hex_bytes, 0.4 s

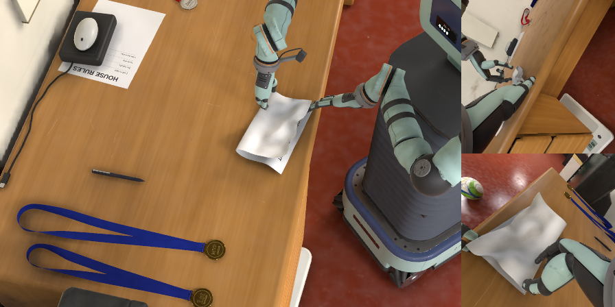R 12 1465 995, 15 95 27, -43 31 -85, 21, tips 13 16 104, 13 62 105, 5 36 62. L 194 1512 945, -8 97 -23, 95 0 -32, 25, tips 47 -87 63, 22 -121 80, 4 -129 84. Camera 2253, -5 87 49, 100 6 0

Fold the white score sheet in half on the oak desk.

7F380C8E55E87E97A3BC68008008008008008008008008008048037FE800800800B2D800800800800800800803800809
